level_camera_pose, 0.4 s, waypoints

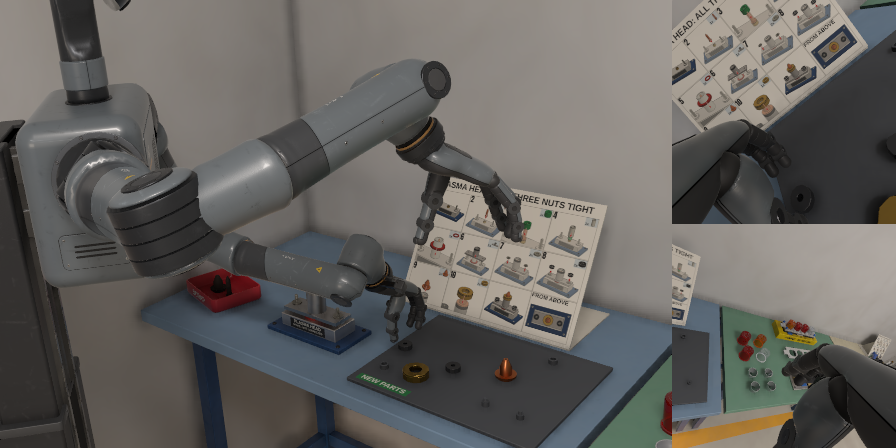R 145 414 1038, 0 100 0, 99 0 16, 96, tips 17 -13 122, 29 106 123, 6 107 125, -18 107 121. L 87 805 1500, 0 100 0, -65 0 -76, 52, tips 17 -12 123, 27 -81 125, 6 -80 124, -13 -41 66. Camera 853, -2 35 93, 100 7 0
R536604509500600500599500516096t500500500i500500500m500500500r500500500 L522701625500600500435500424052t500500500i500500500m500500500r500500500

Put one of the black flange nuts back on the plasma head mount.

R536604510500600500599500517096 L522709625500600500435500424051t500501500m500501500r500500499
